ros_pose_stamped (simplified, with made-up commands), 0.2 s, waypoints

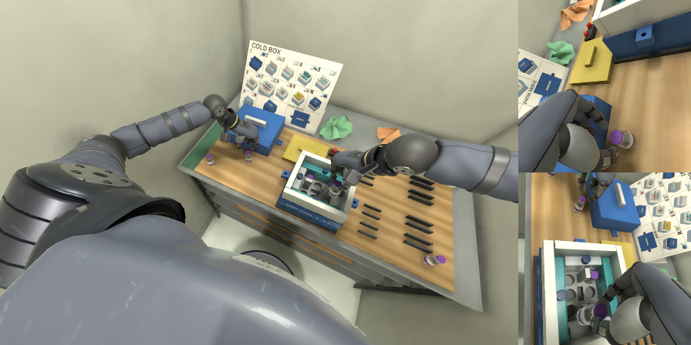R 429 -63 205, -12 -17 -98, 61 77 -21, 8, tips 15 29 124, 15 60 126, 7 45 63, -10 43 56, -22 41 51. L 489 277 97, -6 8 -100, -61 78 10, 15, tips 15 -26 124, 15 -68 125, 7 -43 74, -10 -40 66, -21 -39 60. Base. Camera 110 32 683, 44 23 -87, 45 -89 0
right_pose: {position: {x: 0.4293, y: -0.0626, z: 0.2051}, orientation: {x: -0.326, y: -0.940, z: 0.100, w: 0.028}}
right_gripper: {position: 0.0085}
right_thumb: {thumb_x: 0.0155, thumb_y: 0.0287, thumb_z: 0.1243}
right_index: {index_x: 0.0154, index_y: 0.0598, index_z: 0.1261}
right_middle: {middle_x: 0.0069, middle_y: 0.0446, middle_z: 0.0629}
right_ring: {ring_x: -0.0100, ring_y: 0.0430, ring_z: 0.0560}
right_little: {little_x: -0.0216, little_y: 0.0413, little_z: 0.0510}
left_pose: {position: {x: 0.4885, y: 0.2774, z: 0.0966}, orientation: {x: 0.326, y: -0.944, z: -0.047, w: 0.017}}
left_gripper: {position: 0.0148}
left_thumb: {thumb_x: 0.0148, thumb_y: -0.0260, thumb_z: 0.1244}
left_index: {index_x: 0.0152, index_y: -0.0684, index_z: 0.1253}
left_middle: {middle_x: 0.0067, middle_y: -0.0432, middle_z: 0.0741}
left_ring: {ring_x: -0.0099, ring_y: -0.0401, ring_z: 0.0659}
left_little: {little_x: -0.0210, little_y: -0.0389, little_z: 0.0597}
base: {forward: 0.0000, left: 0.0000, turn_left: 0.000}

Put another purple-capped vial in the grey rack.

right_pose: {position: {x: 0.4277, y: -0.0612, z: 0.2000}, orientation: {x: -0.325, y: -0.940, z: 0.099, w: 0.029}}
right_gripper: {position: 0.0000}
right_thumb: {thumb_x: 0.0176, thumb_y: 0.0439, thumb_z: 0.1203}
right_index: {index_x: 0.0178, index_y: 0.0441, index_z: 0.1207}
right_middle: {middle_x: 0.0069, middle_y: 0.0446, middle_z: 0.0627}
right_ring: {ring_x: -0.0102, ring_y: 0.0433, ring_z: 0.0558}
right_little: {little_x: -0.0209, little_y: 0.0404, little_z: 0.0517}
left_pose: {position: {x: 0.4880, y: 0.2763, z: 0.0977}, orientation: {x: 0.326, y: -0.944, z: -0.048, w: 0.015}}
left_gripper: {position: 0.0147}
left_thumb: {thumb_x: 0.0149, thumb_y: -0.0258, thumb_z: 0.1244}
left_index: {index_x: 0.0151, index_y: -0.0680, index_z: 0.1252}
left_middle: {middle_x: 0.0066, middle_y: -0.0433, middle_z: 0.0743}
left_ring: {ring_x: -0.0099, ring_y: -0.0404, ring_z: 0.0652}
left_little: {little_x: -0.0216, little_y: -0.0392, little_z: 0.0589}
base: {forward: 0.0001, left: 0.0000, turn_left: 0.000}
